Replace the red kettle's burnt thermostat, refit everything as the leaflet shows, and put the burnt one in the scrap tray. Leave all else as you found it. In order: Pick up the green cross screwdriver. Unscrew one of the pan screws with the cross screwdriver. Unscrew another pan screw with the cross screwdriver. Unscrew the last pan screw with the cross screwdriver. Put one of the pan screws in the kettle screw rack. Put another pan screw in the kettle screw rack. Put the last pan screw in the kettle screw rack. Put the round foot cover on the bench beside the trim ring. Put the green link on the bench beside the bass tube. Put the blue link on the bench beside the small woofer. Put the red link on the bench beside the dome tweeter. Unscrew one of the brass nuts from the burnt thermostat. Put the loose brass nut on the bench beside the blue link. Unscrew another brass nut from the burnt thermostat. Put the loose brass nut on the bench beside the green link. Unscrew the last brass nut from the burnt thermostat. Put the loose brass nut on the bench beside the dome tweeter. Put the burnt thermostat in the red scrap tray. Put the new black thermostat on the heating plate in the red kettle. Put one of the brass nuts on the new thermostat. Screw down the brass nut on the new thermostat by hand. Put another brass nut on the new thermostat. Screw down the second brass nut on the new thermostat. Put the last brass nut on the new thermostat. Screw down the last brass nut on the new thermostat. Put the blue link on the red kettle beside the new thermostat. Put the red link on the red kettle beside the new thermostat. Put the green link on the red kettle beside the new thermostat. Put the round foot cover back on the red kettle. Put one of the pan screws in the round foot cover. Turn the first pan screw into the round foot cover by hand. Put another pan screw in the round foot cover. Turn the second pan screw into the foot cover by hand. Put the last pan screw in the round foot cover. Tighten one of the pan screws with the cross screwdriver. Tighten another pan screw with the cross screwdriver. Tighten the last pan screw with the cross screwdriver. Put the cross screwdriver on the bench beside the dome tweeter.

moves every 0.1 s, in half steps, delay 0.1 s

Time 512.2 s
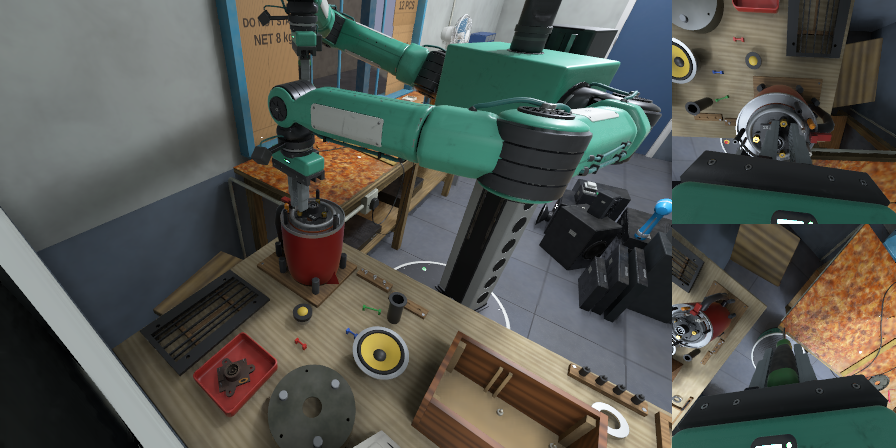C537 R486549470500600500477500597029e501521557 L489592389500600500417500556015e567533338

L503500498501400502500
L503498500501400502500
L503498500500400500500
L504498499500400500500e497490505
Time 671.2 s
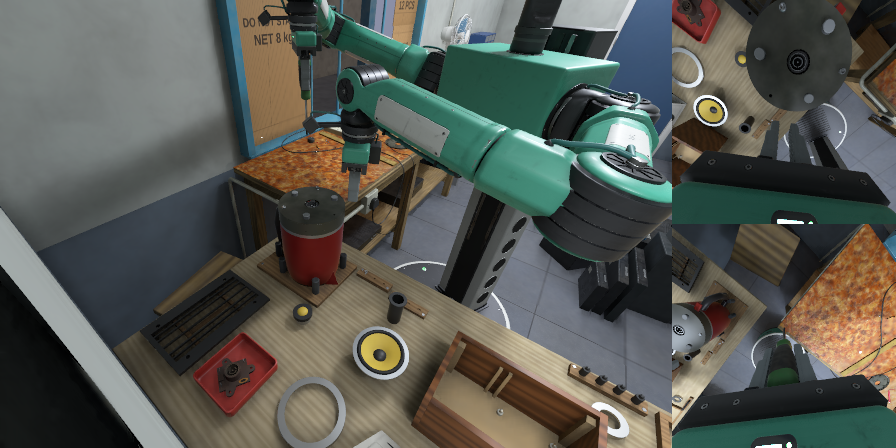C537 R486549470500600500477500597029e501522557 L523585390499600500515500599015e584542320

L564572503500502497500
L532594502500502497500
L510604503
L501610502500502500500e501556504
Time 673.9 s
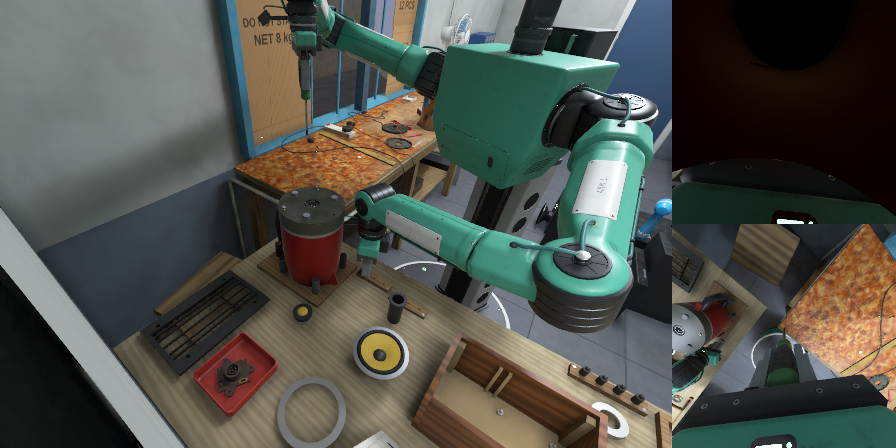C537 R486549470500600500477500597029e501522557 L530643390500600500521500598015e589571320

hold
hold
L503498500500500500485
hold
hold
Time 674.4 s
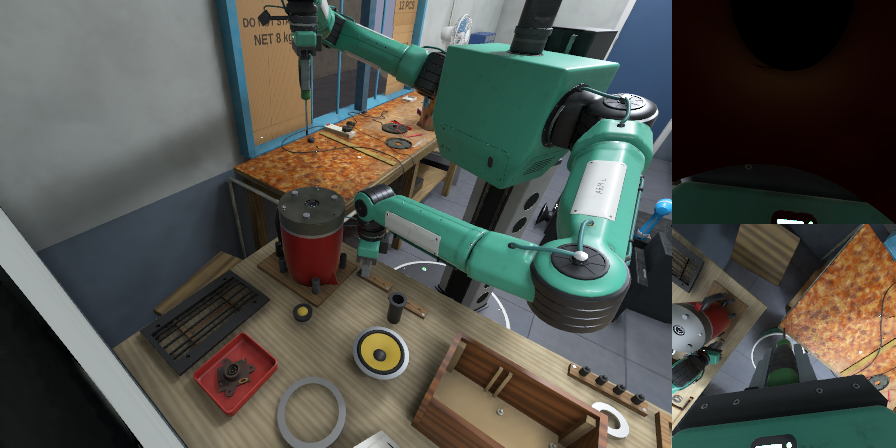C537 R486549470500600500477500597029e501522557 L530643391500600500521500598008e588571320

hold
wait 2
L502494499
L502490499
L502486499
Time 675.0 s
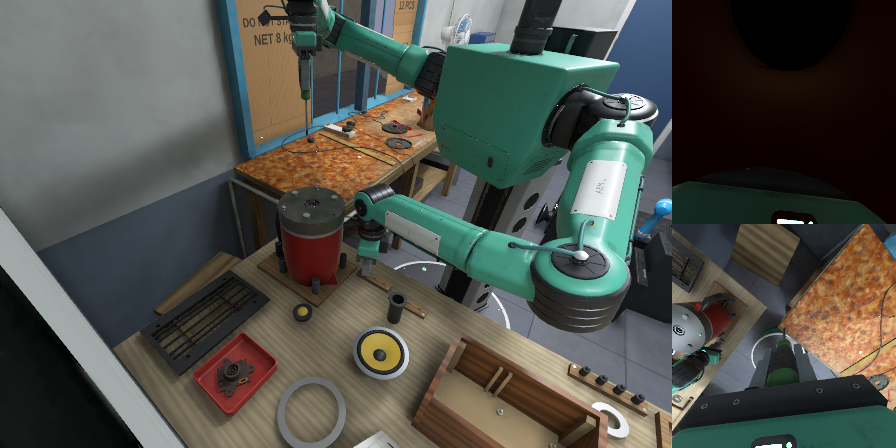C537 R486549470500600500477500597029e501522557 L530642391500600500521500598008e588571320

L502484499
L503476500
L504468502
L503460500
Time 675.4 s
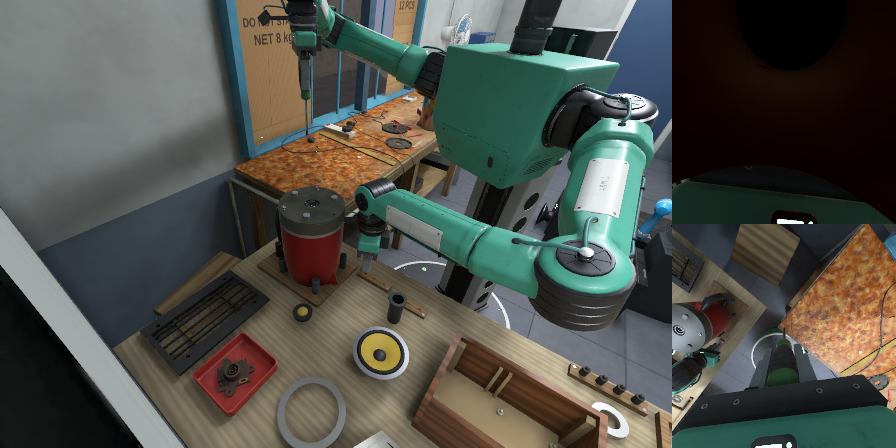C537 R486549470500600500477500597029e501522557 L530637391500600500521500598008e588569319

L503456500
L503454500
L503454500
L503454498
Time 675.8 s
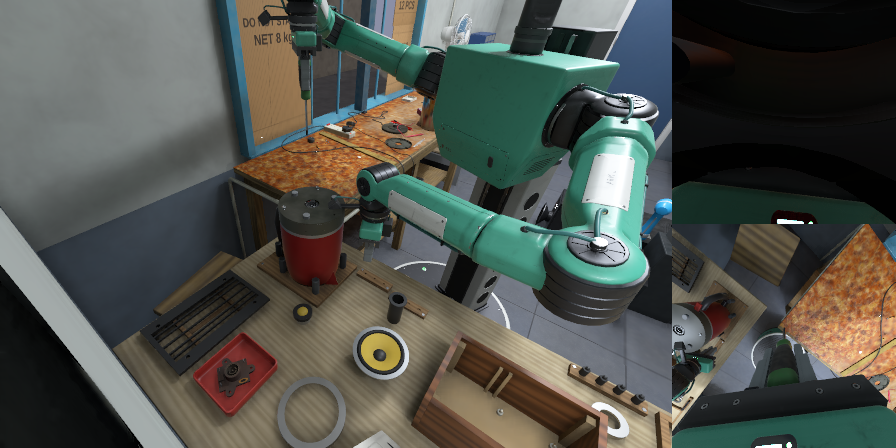C537 R486549470500600500477500597029e501522557 L530628391500600500521500598008e588564318

L503454498502494499500
L502452499500464500500
L502450499500432500500
L503450500500416500500
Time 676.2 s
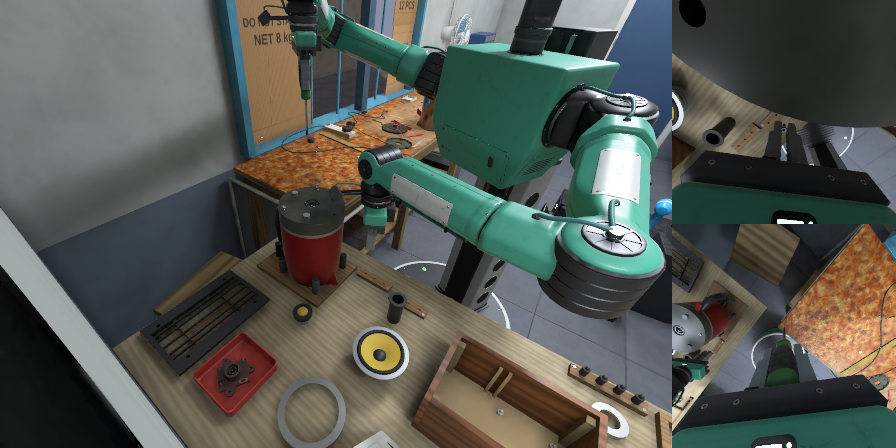C537 R486549470500600500477500597029e501522557 L530617391500600500494500600008e588560318

L503452500500414500500
L503452500500414500500
L504452502500414500500
L504452502500414500500
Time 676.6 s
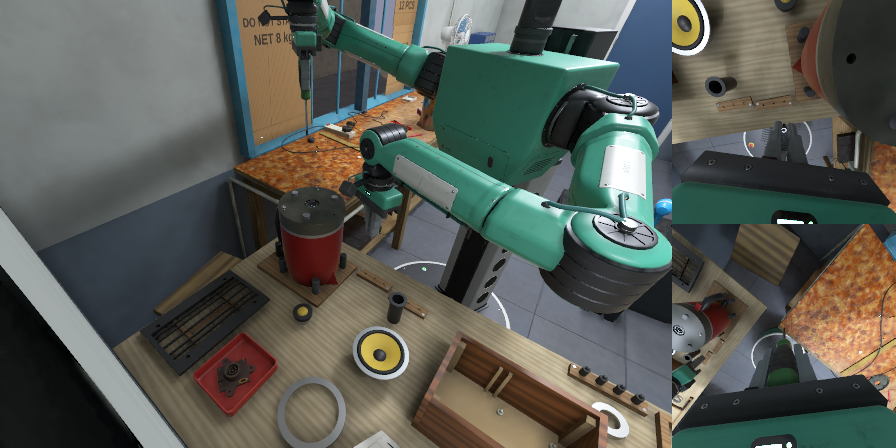C537 R486549470500600500477500597029e501522557 L530607391500600500434500575008e588556318

L502452503500414500500e494478502
L501452502500414500500e494474502
L502454499500414500500e497474500
L502454496500414500500e500478497
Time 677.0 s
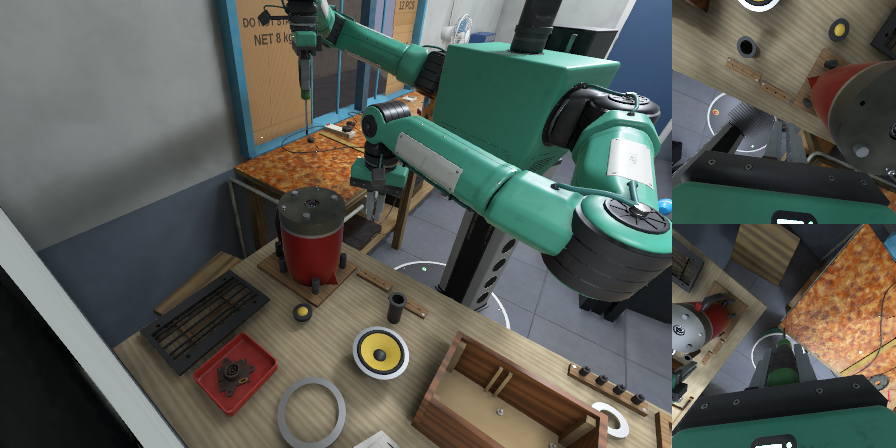C537 R486550470500600500477500597029e501522557 L530597391500600500402500519008e587551318

L499452496500414500500
L496454495500416500500
L491456495500416500500
L481462492500414500500
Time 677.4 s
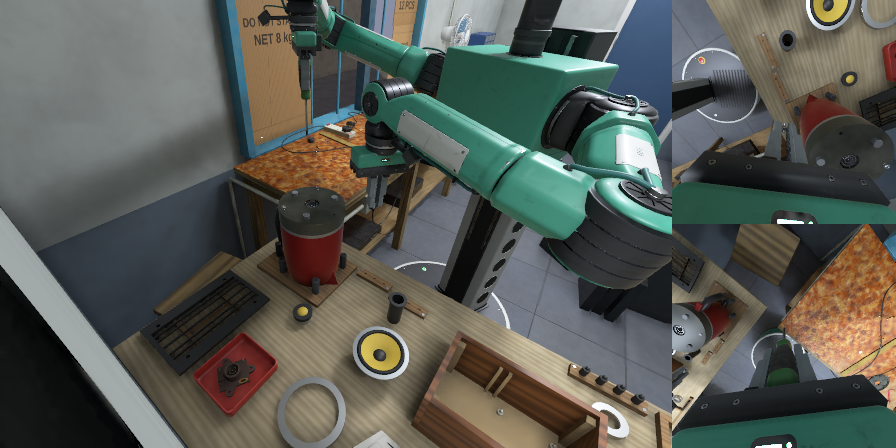C537 R486549470500600500477500597029e501523557 L529587390500600500410501456008e586546318

L473468491498414501500
L466478489498414501500
L462486487500414500500
L458494485501414502500
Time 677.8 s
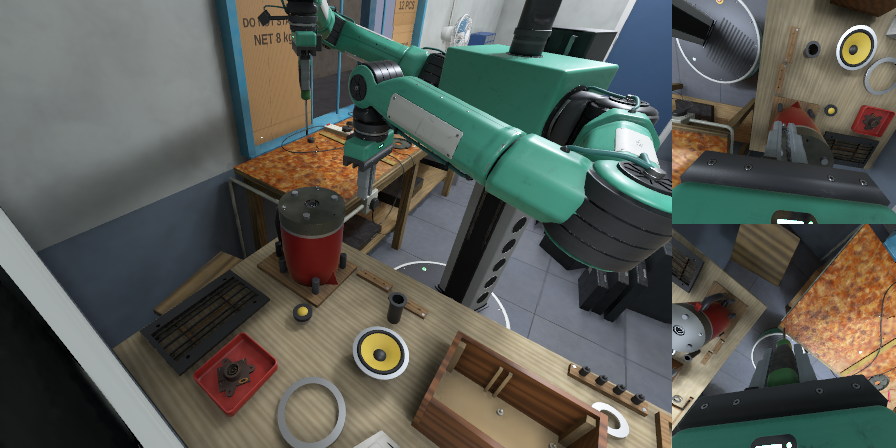C537 R486549470500600500477500597029e501523557 L521582388501600500456500410008e583542320

L456500487500416503500
L459500487498414501500
L462500487500414500500
L468502489500414500500
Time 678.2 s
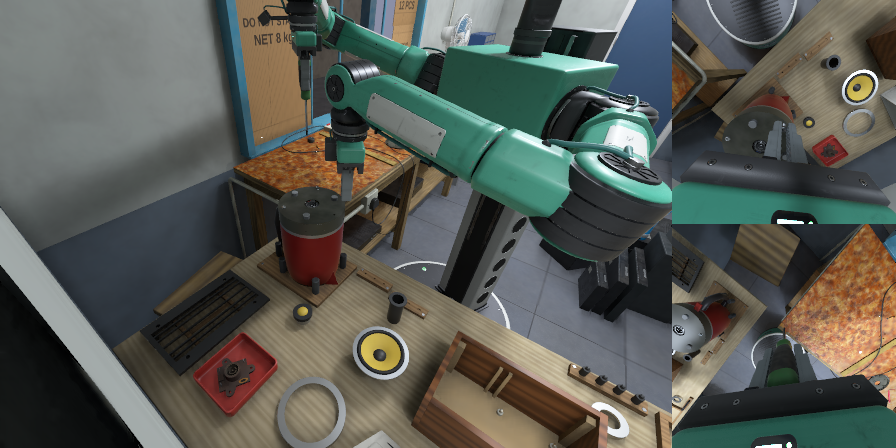C537 R486549470500600500477500597029e501523557 L511582385500600500520500402008e580541323

L478508492498414501500
L491510495498416501500
L499512498500414500500
L502512499500414500500
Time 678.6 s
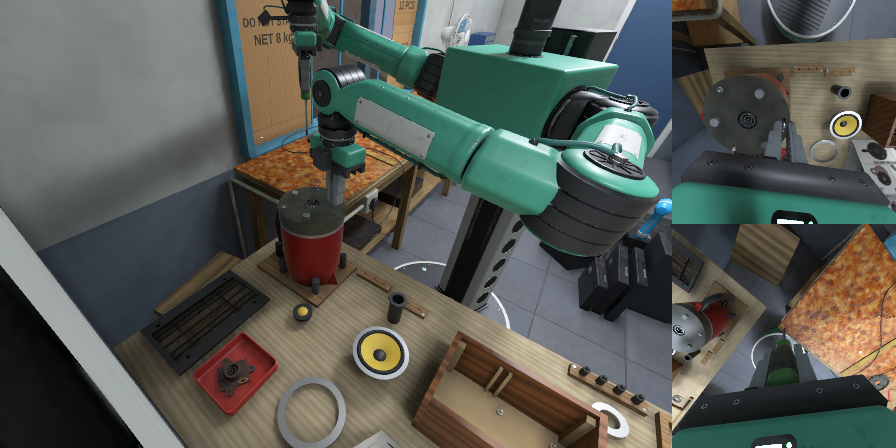C537 R486549470500600500477500597029e501523557 L508585384500600500576500435008e578542324

L503510500500420500500
L504504499500450500500e500494500
L504500499
L503498500501498502500
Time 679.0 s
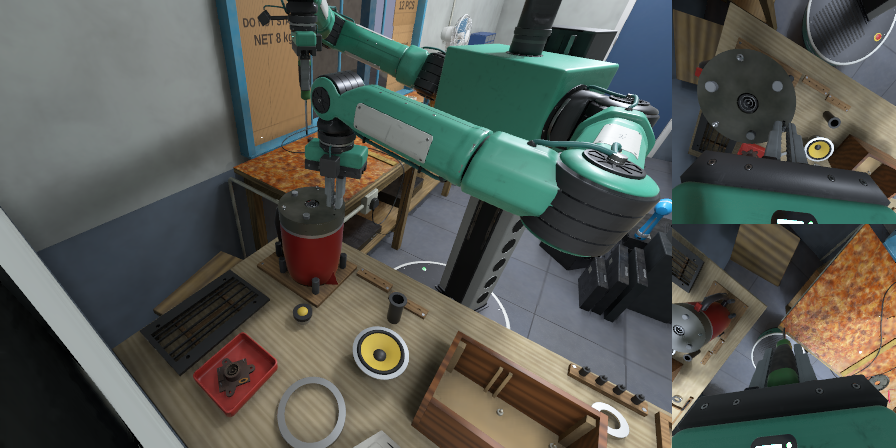C537 R486549470500600500477500597029e501522557 L508586384500600500595500468008e579541324

hold
hold
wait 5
L503502498
L503506498
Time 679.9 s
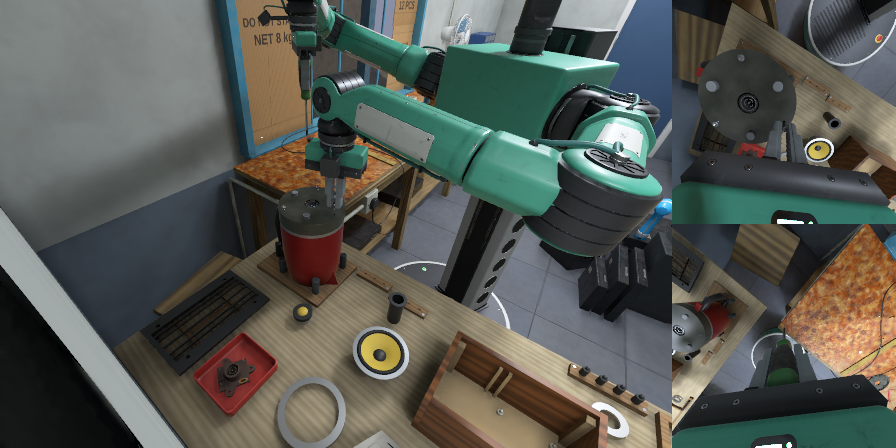C537 R486549470500600500477500597029e501522557 L508586384500600500595500468008e579541324

L503510498
L503510498
L503508498
L503508498
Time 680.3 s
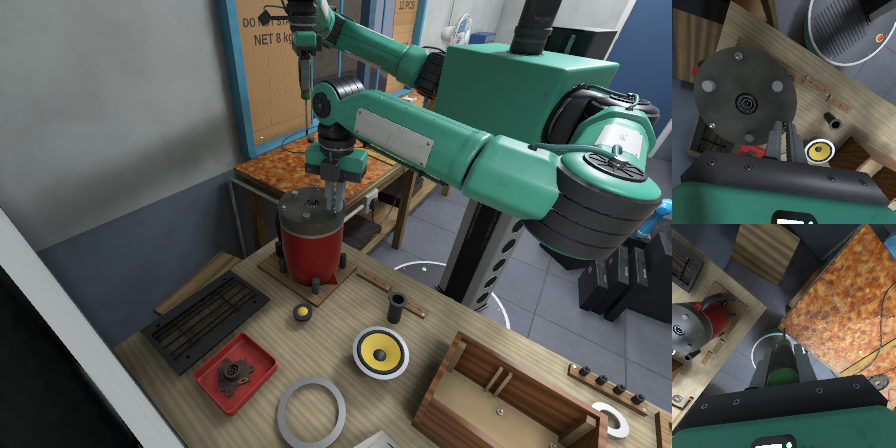C537 R486549470500600500477500597029e501522557 L508589384500600501595500468008e579542324

L503508500
L503508500
L502506499
L502506499
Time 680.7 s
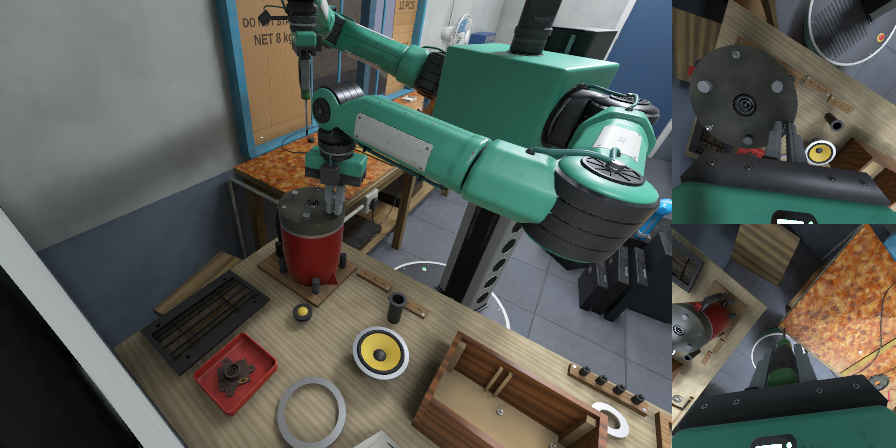C537 R486549470500600500477500597029e501522557 L508591384500600500595500468008e579543324

hold
hold
hold
hold
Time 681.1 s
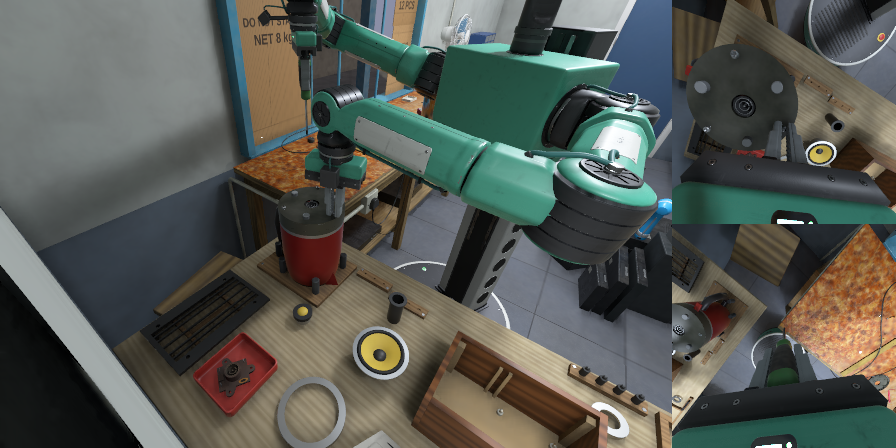C537 R486549470500600500477500597029e501522557 L508591383500600500595500468008e579544324

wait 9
L503498500500544500500
L503498500500590500500
L504500499500604500500
L504500499500606500500
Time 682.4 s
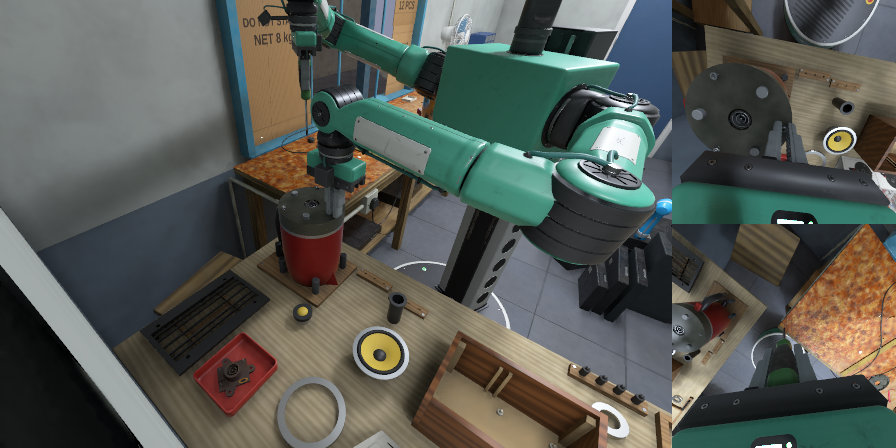C537 R486549470500600500477500597029e501522557 L508591383500600500565500424008e579544324

L504500499500606500500
L504500499501608502500
L504500499501608502500
L503500500500606500500
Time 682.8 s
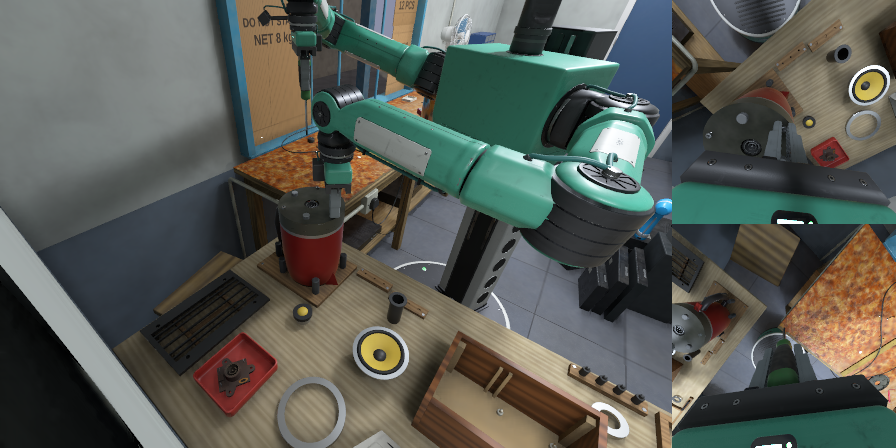C537 R486549470500600500477500597029e501522557 L508591383500600500489500401008e579545324

L503500500500606500500
L503500500500606500500
L503500500500606500500
L503500500500606500500
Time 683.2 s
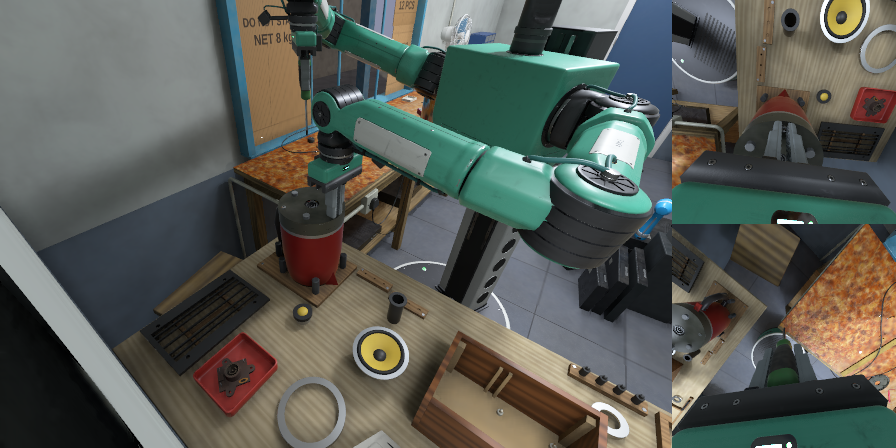C537 R486549470500600500477500597029e501522557 L508591383500600500421500439008e579546324

L503500500500608500500
L503498500500608500500
L504500502500606500500e502498499
L504500502500608500500
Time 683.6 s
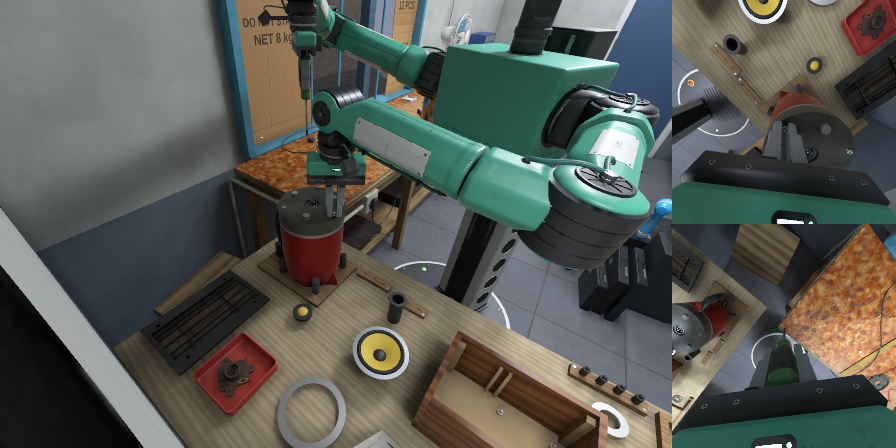C537 R486549470500600500477500597029e501522557 L508591383500600500401500516008e579546324

L504498502500606500500
L503498500502606499500
L502498499502606499500
L503500498500606500500
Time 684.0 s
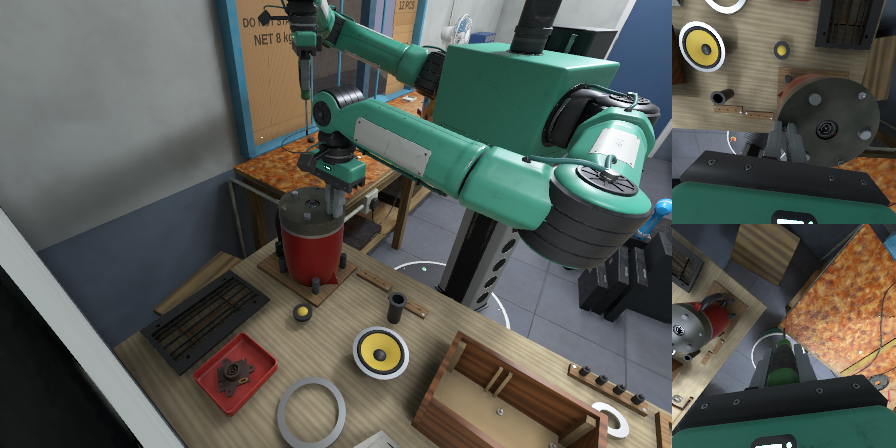C537 R486549470500600500477500597029e501522557 L508592384500600500443500582008e579546324

L503498498498606501500
L503498498500606500500
L502498499500606500500
L502498499500598500500
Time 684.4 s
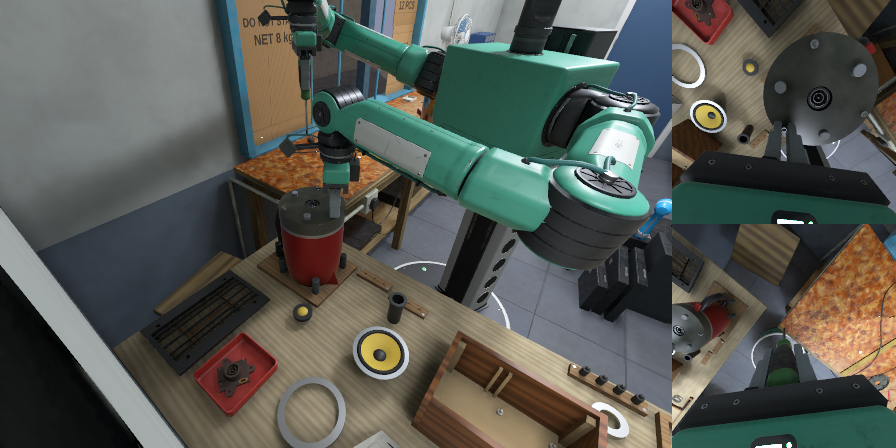C537 R486549470500600500477500597029e501522557 L508592384500600500521500598008e579546324

L502498499500560500500
hold
hold
L503498500501500502500
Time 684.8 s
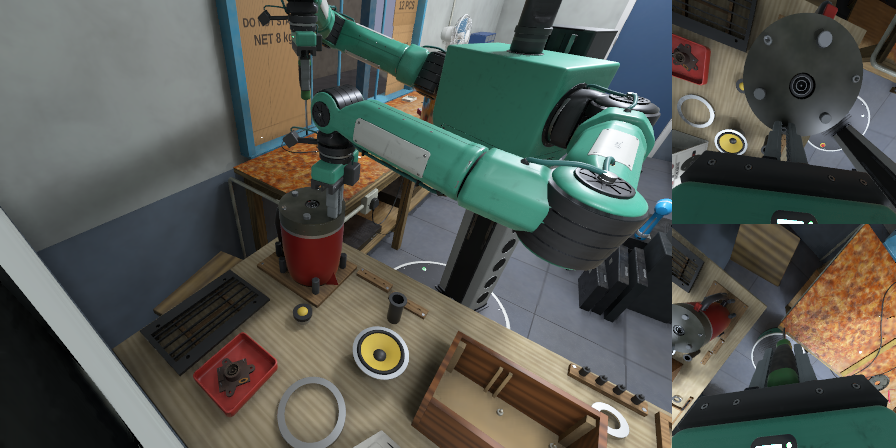C537 R486549470500600500477500597029e501522557 L508592383500600500546500589008e579546324

hold
L503498500500502500514
L503498500500500500507
hold
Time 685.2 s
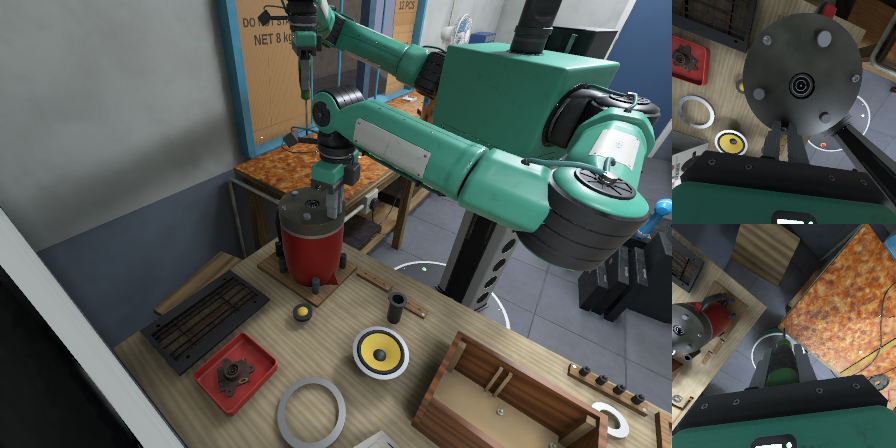C537 R486549470500600500477500597029e501522557 L508591384500600500546500589015e579546324

hold
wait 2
R503498475500494500500 L504478499
R503498446500486500500 L504452499
R501498418500484500500 L509430493
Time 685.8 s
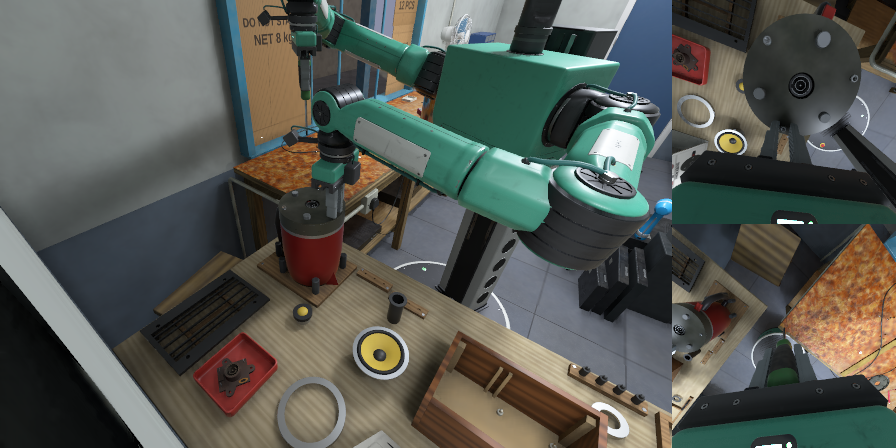C537 R486550466500600500474500597029e498521552 L508588384500600500546500589015e579544324

R500498400500484500500 L520424484500498500509
R499500393500484500500e473482402 L548444461500480500500
R498502394498484501500e479484399 L574474439500460500509e571486448
R499500393500484503500e482490397 L584490425500450500500
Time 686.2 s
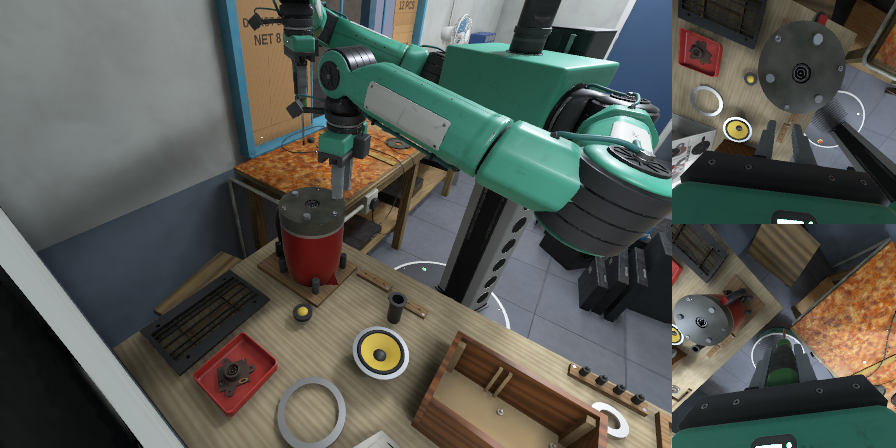C537 R484550445501600501462500593029e492518531 L515576378500600500536500593033e588538317

R501500392498484501500e486492393 L581496422500448500510
R498500392498484501500e492492391 L580502421500448500500
R495500394498484501500e498494392 L580504424502450499507
R495502394498484501500e503498392 L579502426502450499500
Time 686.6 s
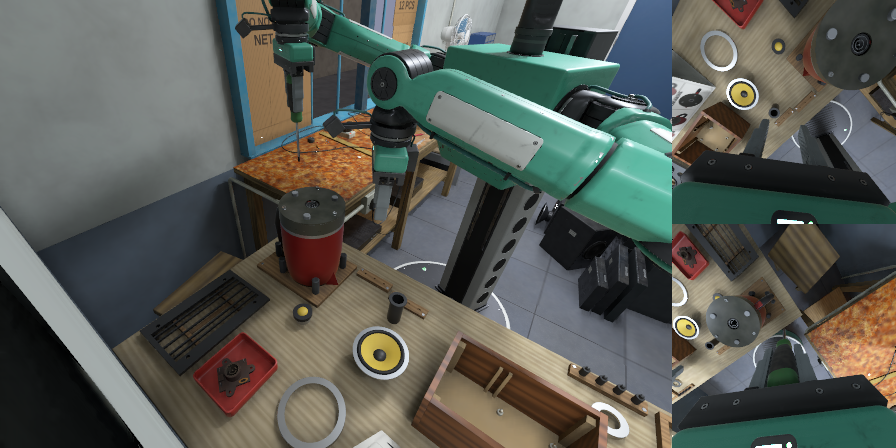C537 R483550421500600501451499587029e491515508 L532575360499600500498500600050e610539306

R493504395498484501500e509502390 L575500430499450498500
R493502401498484501500e515504393 L567498439499448498500
R494500410498484501500e519502403 L558498451499450498500
R497502426498486501500e521504417 L542496466500450500500
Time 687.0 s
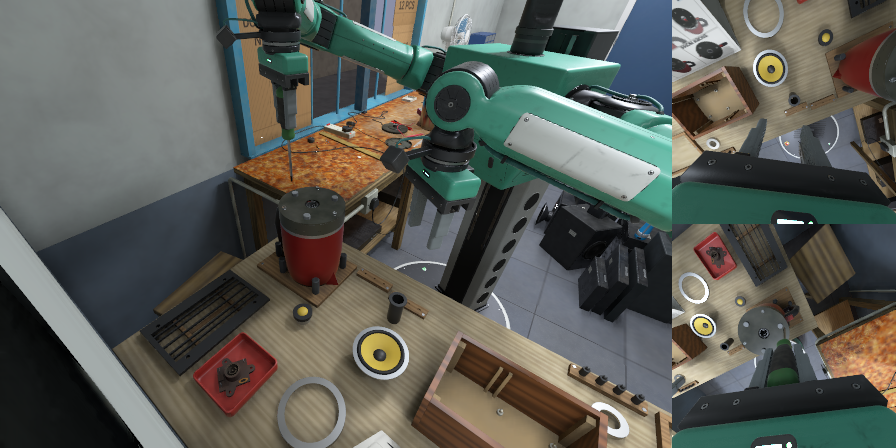C537 R482551398500600501440500580029e494515486 L548576345500600500460500591050e629540301

R499508442498486501500e519508431 L524496478500454500500
R498516468498484501500 L509496493499472498500
R498518491500484500500
R498512504
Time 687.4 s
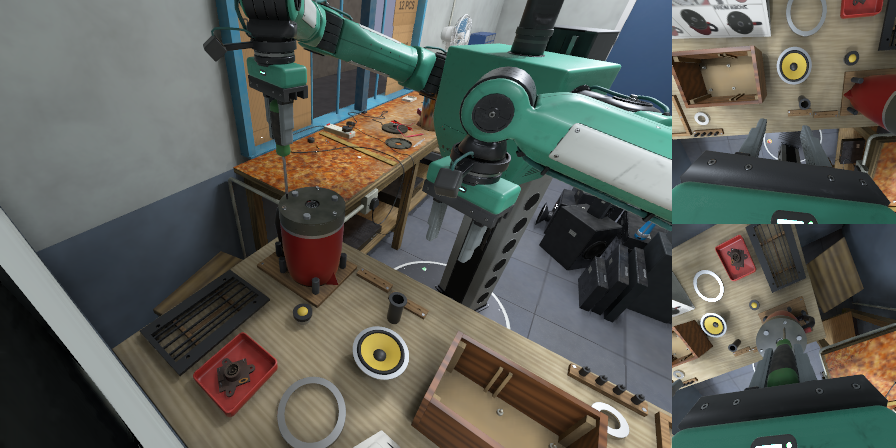C537 R482554386500600501431499573029e496518477 L552576341500600500437500577050e633540300

L501498504500500500500
hold
hold
L501498502
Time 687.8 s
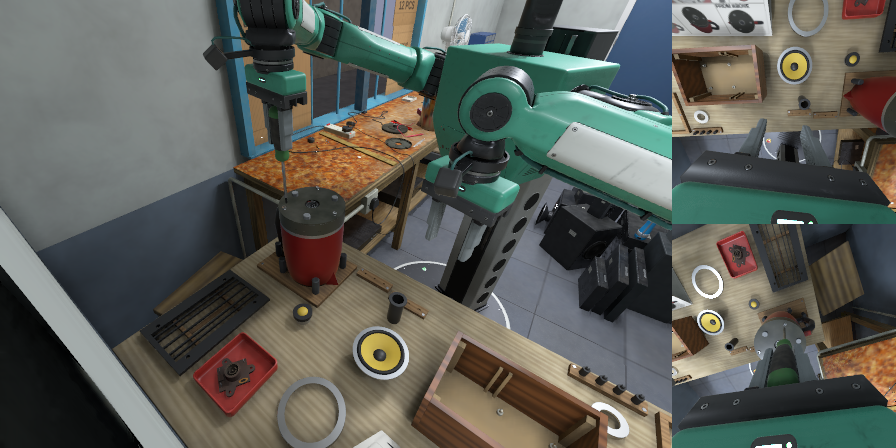C537 R481555387500600501430499571029e496518477 L552576341500600500437500577050e634540300

hold
R499498506
R499498508 L499498506
hold
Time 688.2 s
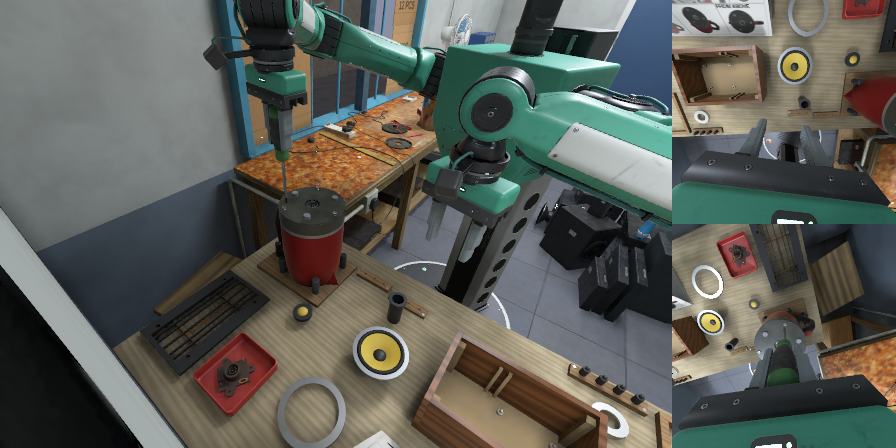C537 R481555387500600501430499571029e496518477 L552576341500600500437500577050e633540300

hold
hold
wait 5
R497502500
R496508498
